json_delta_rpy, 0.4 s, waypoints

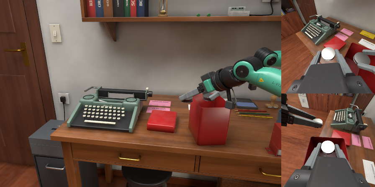R 262 -59 195, 72 31 -61, 40 -92 0, 46. L 335 38 213, 72 -37 -58, -46 -89 0, 47. Base. Camera 205 765 497, 38 -85 -36, -92 -40 -1

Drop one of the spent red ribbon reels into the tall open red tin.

{"right": {"position": {"x": 2.6, "y": 0.2, "z": -39.8}, "rotation": {"roll": 0.0, "pitch": 0.0, "yaw": 0.5}, "grip": 0.46}, "left": {"position": {"x": 0.0, "y": 0.1, "z": 0.1}, "grip": 0.47}, "base": {"forward": 0.2, "left": 0.1, "turn_left": 0.0}}
